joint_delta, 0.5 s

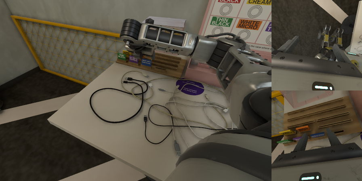R joints 70 61 -66 101 -143 105 94, 503 -450 79, 29 -64 -71, -91 -41 0, 61. L joints 19 147 14 91 152 -115 14, 233 330 412, 0 0 -100, 0 -100 0, 110. Torso joints 234. Base. Head -40 42. Camera 104 -54 364, 57 -48 -67, -64 -77 0

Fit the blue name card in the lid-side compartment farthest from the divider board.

R466501488498484471525500 B500500500
